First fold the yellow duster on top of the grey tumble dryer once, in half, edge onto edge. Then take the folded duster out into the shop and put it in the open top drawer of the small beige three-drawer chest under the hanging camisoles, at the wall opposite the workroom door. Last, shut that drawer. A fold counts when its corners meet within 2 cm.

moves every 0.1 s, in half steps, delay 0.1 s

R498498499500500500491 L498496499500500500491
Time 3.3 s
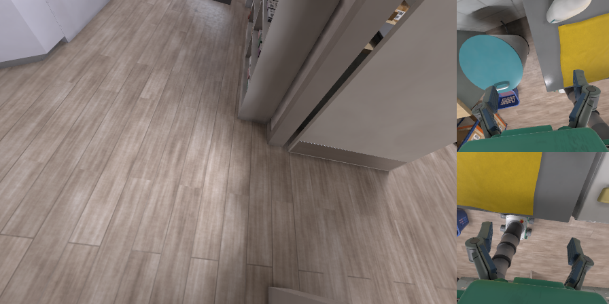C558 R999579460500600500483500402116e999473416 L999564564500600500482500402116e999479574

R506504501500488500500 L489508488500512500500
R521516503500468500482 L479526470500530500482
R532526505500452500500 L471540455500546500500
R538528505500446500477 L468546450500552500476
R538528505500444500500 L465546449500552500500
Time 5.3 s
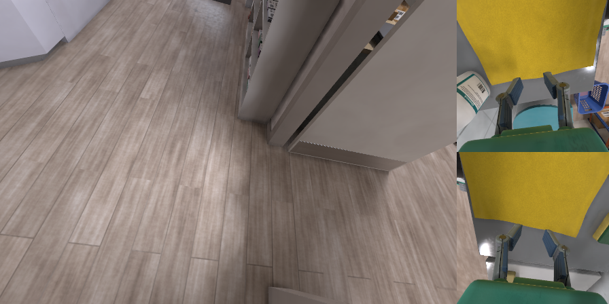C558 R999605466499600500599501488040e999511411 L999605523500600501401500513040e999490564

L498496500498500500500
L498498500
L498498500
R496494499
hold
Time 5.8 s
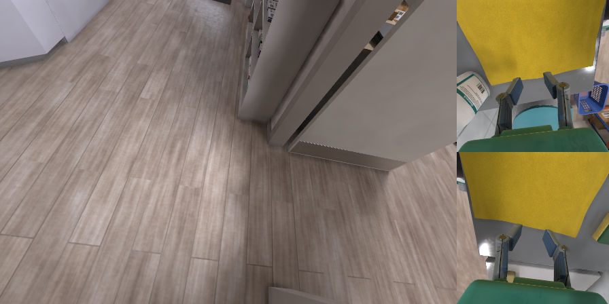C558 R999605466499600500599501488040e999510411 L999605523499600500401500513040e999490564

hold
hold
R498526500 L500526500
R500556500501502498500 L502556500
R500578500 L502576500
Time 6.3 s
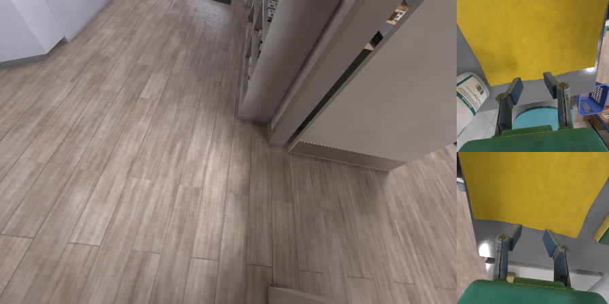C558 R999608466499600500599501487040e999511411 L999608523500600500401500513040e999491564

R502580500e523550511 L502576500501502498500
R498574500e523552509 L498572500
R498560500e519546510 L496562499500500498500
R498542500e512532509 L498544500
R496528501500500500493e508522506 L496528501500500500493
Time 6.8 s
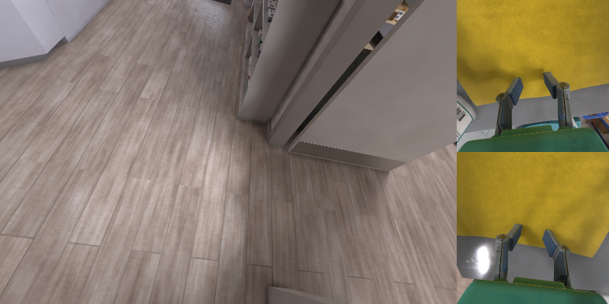C558 R999627466500600500599500487040e999522414 L999627523500600500401500513040e999503557

R498510500e505514503 L498510500
R496504501500500500490e504512501 L497504503500500500490
R499504502e504514501
R499504502 L499504504500500500490
R499504502500500500490 L497504507
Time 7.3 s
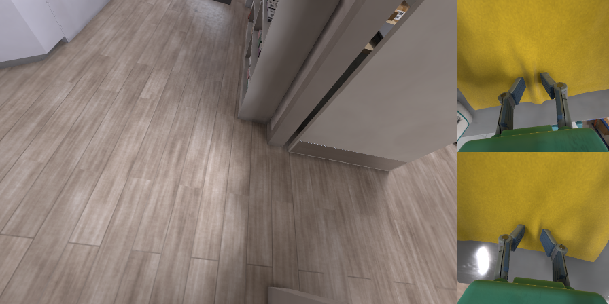C558 R999629466500600500599500487031e999524415 L999629523501600500401501513020e999505556

R499504504500500500490 L497504507500500500490
R499504504500500500490 L499504506500500502490
R499504504500500500490 L499504504500500502495
R499504504500500500490 L499504504500500500495
R499504504500500500492 L497504507500500500495
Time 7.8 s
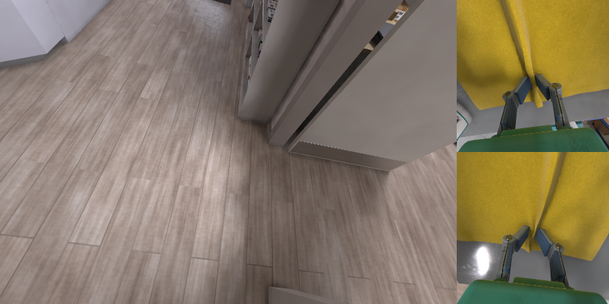C558 R999629467501600500599499486011e999524416 L999629524500600500401501513011e999505557

R497504503500500500495
R499500502 L499500504
R498488500 L499488502
R498472499 L498472500
R498454499 L496454499
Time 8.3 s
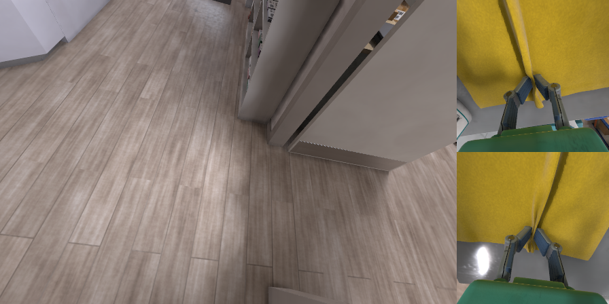C558 R999627467500600500599500486007e999523415 L999627524500600500401500513006e999503558

R495440497 L495440497500500500490
R497434497 L498434499
R501430498500500498500e487472489 L502430500501500498500
R506428501e488474491 L506428501
R510426498499500496500e486472493 L510426498499500496500
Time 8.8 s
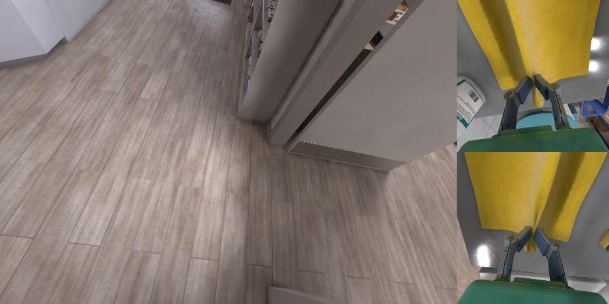C558 R999611467502600500599499486007e999513412 L999611524502600500401501513005e999493562

R516424496498500492500e485472495 L516424498499500494500
R520424497498500492500 L522424497498500492500
R530430495498500490500 L530430495500500490500
R540438495497500488500 L540438495499500488500
R544448494497500488500 L544448494499500488500
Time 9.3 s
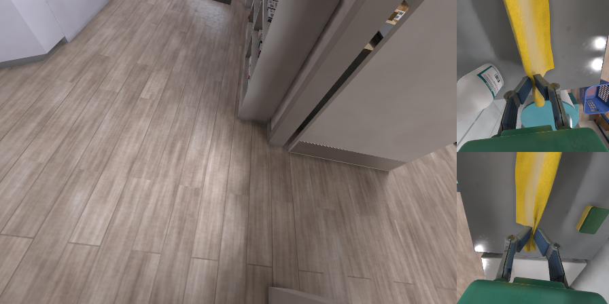C558 R999595466508600499599492486007e999506412 L999595523508600499401508513005e999487565

R542458494500500490500 L542458494498500490500
R526474496 L526476496498500492500
R508490498499500496500 L510490500
hold
L496496501
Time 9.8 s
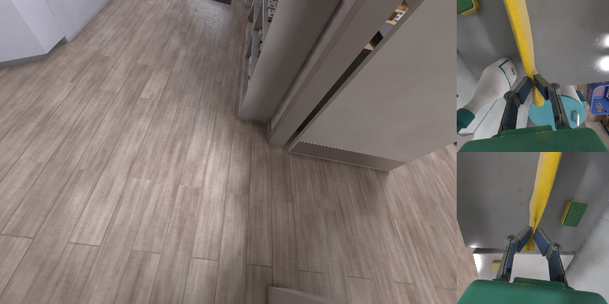C558 R999588465514599498598486486007e999504413 L999588522514599498402514513005e999485566

hold
hold
L496496499
L496494499
hold
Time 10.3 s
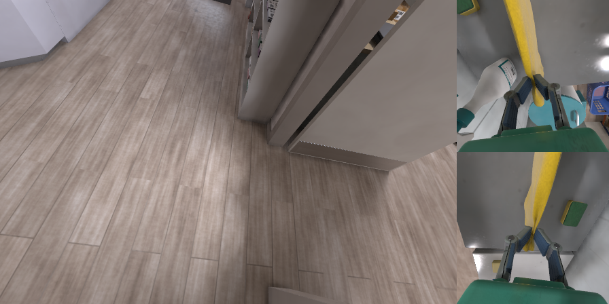C558 R999588465514599498598486486007e999504413 L999588522514599498402514513005e999485566

hold
hold
hold
hold
hold
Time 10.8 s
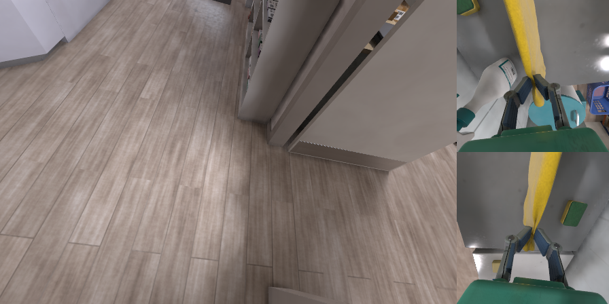C558 R999588465514599498598486486007e999504413 L999588522514599498402514513005e999485566

hold
Le513510511
Le524520531
Le532528548
Le535534553
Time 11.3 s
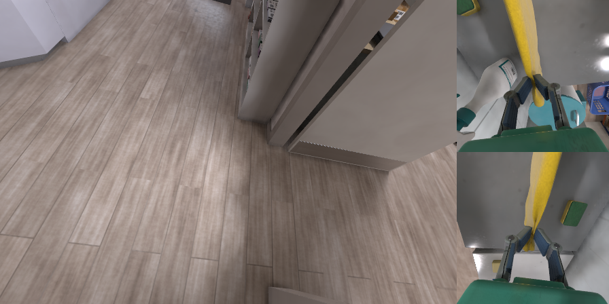C558 R999588465514599498598486486007e999504413 L999588522514599498402514513005e999487572

R498496500 Le535540553
L496498501e535544551
R496498499 L494500501e531544546
R484510502499500496500 L484510502500500498500e519526526
R470522503499498494500 L470524505501498496500e506508507
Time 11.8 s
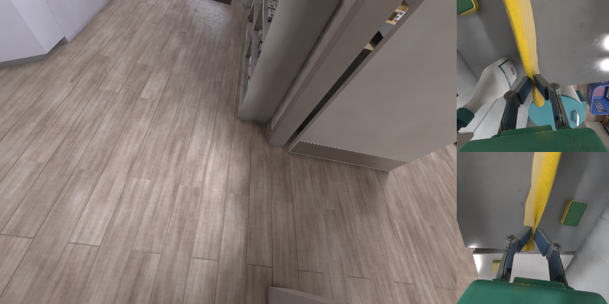C558 R999589465515599498598485486007e999504413 L999589522514599498402514513005e999495584

R460530503498498492500 L458534506500500492500
R453534503500500492500e497496495 L454536505500500490500
R451538503500500492500 L452538505500500490500
R451538503500500490500 L452538505500500490500
R450538506497500488500 L450538506498500490500
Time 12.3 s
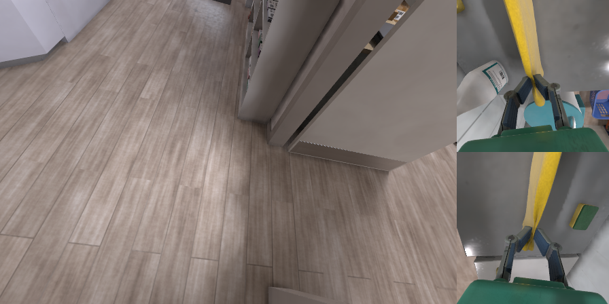C558 R999599466522598498597478487007e999500413 L999599523522598498403522513005e999491581

R448538506497500488500 L448536508497500488500
R448538506499500488500e497486531 L448538508499500486500e479478439
R448540506499500488500e499488537 L450538506499500486500e475480422
R450542504497500486500e501490547 L450540506499500486500e480490423
R452542505497500486500e504494552 L448542508499500488500e498508449
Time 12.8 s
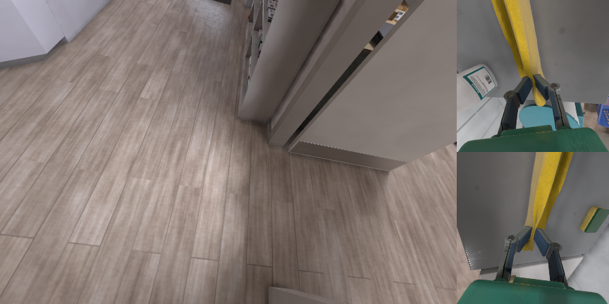C558 R999610468532594496594467488007e999495423 L999610525533594496406533513005e999485564

R452540507499500486500e509504545 L451542510499498488500e526530488
R454540507499500486500 L455542509497498486500e544544512
R454538505497500488500 L456538506497500486500e547550518
R456534504497500488500 L456534504497500488500
R456530504498500490500 L456528504498500490500
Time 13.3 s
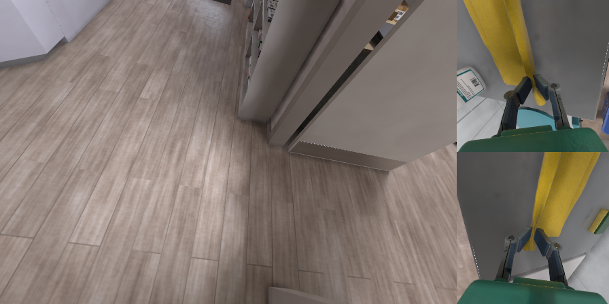C558 R999620469542591494590458489007e999497430 L999620527541591495410542512005e999492564

R458526506500500492500 L458524506498500492500
R462520505501500494500 L462520505500500492500
R468514503499500496533 L470514503501500494535
R480506501 L482506500
L492500502
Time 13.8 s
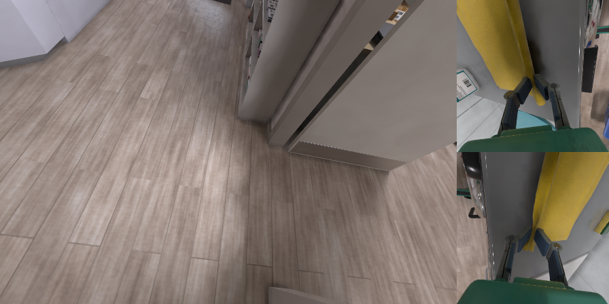C558 R999626471547588494588453489008e999504432 L999626528547588494412547511005e999502563

hold
hold
hold
R498494500 L498494499500500502500
R492478500501500504500 L492478500501500504500
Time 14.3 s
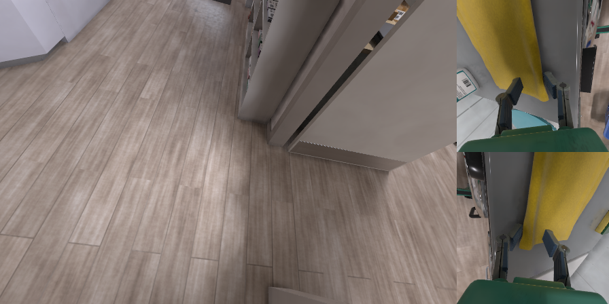C558 R999626471547588494588453489040e999505432 L999626528547588494413547511041e999503563

R488462501502500508500 L488462501502500508500
R489448498501502514500 L490448502503500514500
R496444499503502520500 L496444501503500520500
R506446499504500524500 L504446499504500524500
R512450497504500526500 L510450498505500528500e431432487
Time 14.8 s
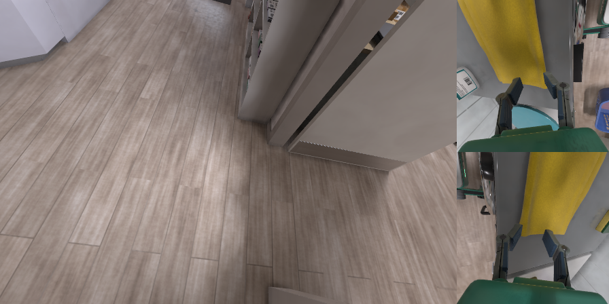C558 R999615471536593495592463488040e999494431 L999616528536593496408536512041e999490566

R516454496505500528500 L519452493504500526500e457458510
R520460497505500528500 L525458492502498526500e498492552
R520468497505500528500e513528433 L519468495503500528500e528518576
R512482499502500518500 L508480498
L498492500502502508500
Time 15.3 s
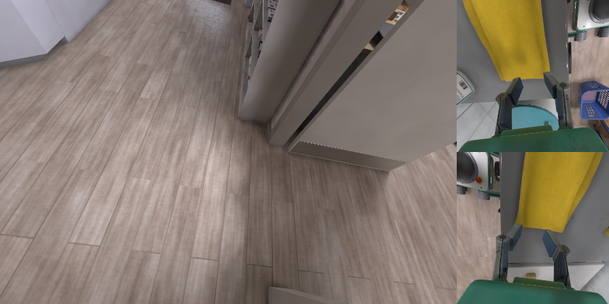C558 R999605470513599499598487487040e999491418 L999605527513599498402513513041e999483575

hold
R494496499500498500500 L496496501500500500500
L498498500
hold
R498504500 L498504500
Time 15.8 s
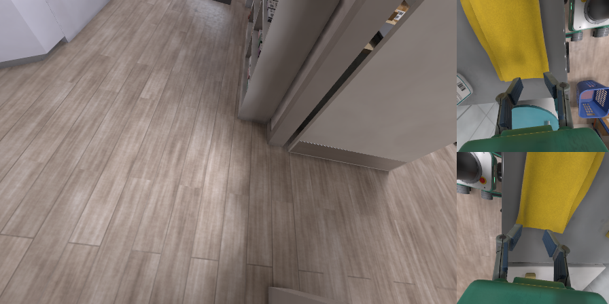C558 R999605470512599498598488488040e999492418 L999605527512599499402512513041e999483576

R499528506501502506500 L500528500501500506500
R503554514502502510500 L502554500502500510500
R507572513502502510500 L506572501500500510500
R504574509501502506500 L504574501499500506500
R497566505e535552518 L496568501e535548465
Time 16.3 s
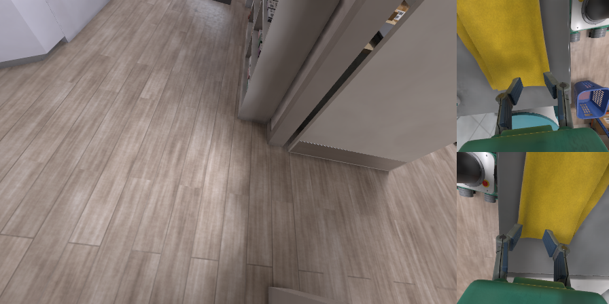C558 R999617472506600499599494486040e999499421 L999617528506600499401506513041e999490572

R497554503500500500500e526544516 L496556499e527540465
R498540499 L496538499e516530472
R498524499500500500494 L498524500500500500493e509520479
R496510501
R497504503500500500490 L499504502500500500490
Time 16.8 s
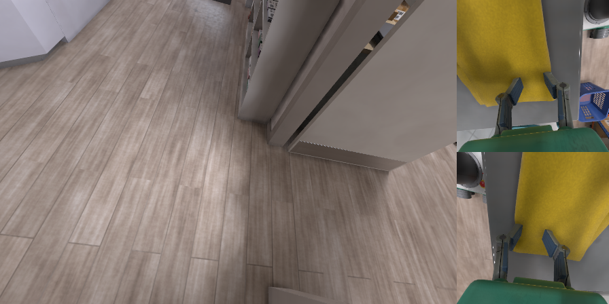C558 R999628473505600499599495486039e999508425 L999628528505600499401505513039e999498564

R500504502500500500490
R500504502500500500490 L501504504500500500490
R499502502500500500490
R499502504500500500490 L501502504500500500490
R499502504502500500490 L499502506
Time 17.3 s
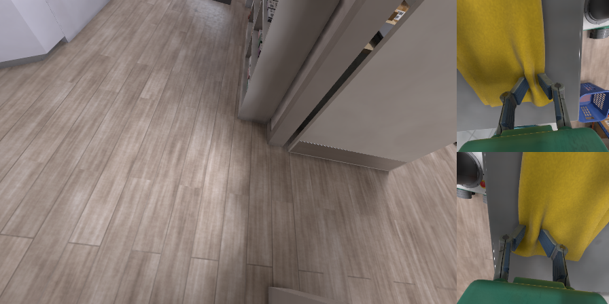C558 R999629473505600499599495486029e999508426 L999629528505600499401505513017e999498564

R499502504 L499504506500500500494
R499502502500500498490 L499504506502500500494
R499502502500500500490 L499504506502500500495
R499502502500500500490 L499504506500500500495
R500500500500500500490 L501500506500500500495
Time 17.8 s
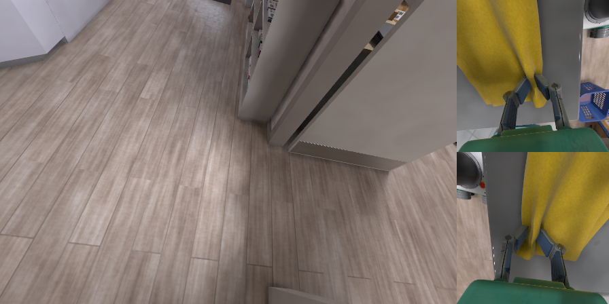C558 R999629474505600500599495486019e999508426 L999629528505600499401505513009e999498564

R500486500499500496491 L503488503501500496500
R504472499498500492494 L504472501500500492500
R507454496498500490494 L506454499500500490500
R507442494497500488494 L507442494497500488500
R510436491499502486500 L510436491497498486500
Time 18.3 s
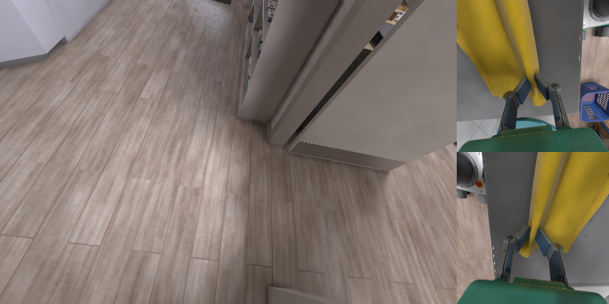C558 R999622474511599499598489486010e999503427 L999622528511599499401511513008e999493564

R514436489499506488495e472460484 L514436489497494486500e471464517
R519436485501512487500e472464478 L519436483497488488500e476472522
R522436480501520487500 L525438476495484489500
R524434478503526487500 L526434471493478489500
R521434476505530486500 L524432470491474488500
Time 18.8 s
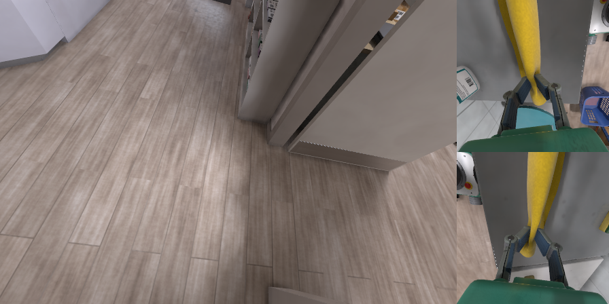C558 R999606470522598497595478476008e999491424 L999607524521598497402521504008e999483567

R519434477505532485500 L522434470490472486500
R517436477506534482500e462464497 L520438471489472486500
R512442481508534482500e461466499 L516442472487470487500
R508448482508532482500e461466507 L512446474486470485500
R508452482508532482500e459466516 L509452477486470485500
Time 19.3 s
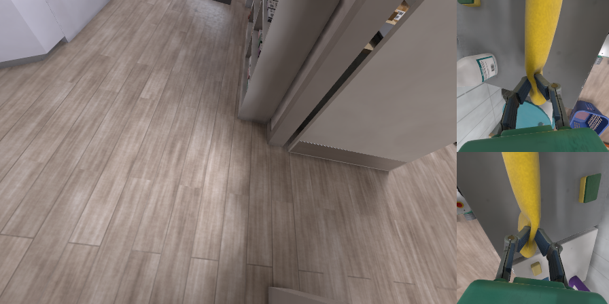C558 R999590464535593495578467447008e999479423 L999590516535594494409532474008e999474563

R506454482508532482500e460468522 L508454480484472485500
R502460483510532481500e461470526 L506458480484472485500
R503464485508528484500e465474527 L504464481485474487500
R500478492506518490500e479486517 L501478487490484492500
R500490498e496496507
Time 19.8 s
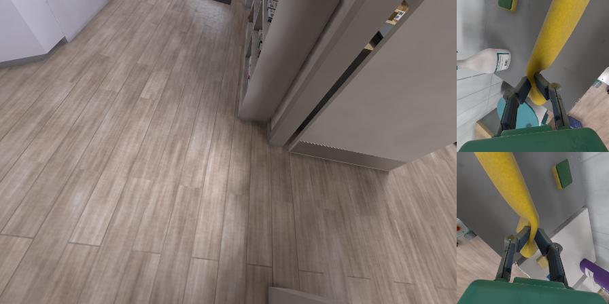C558 R999581461546588492559463428008e999472428 L999581511546588492420537452008e999469556

hold
hold
hold
L497496503500498500500
L497496503
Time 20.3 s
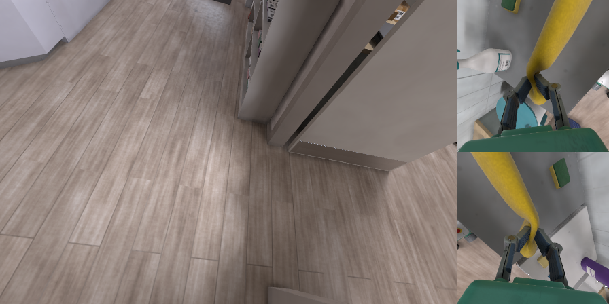C558 R999581460546588492558463427008e999471429 L999581511546588492421537451008e999469555

hold
hold
R496496501
hold
hold
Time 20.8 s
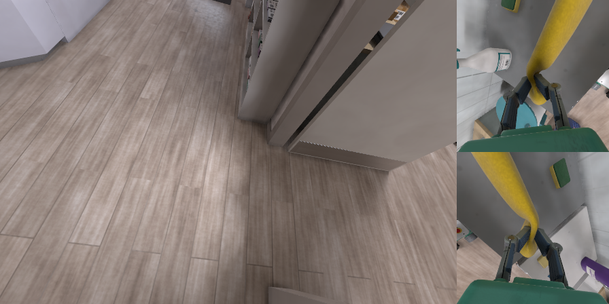C558 R999580461546588492558463427008e999471429 L999581511546588492421537451008e999469555

hold
B499497495
B498492487
B496486478
B494480469
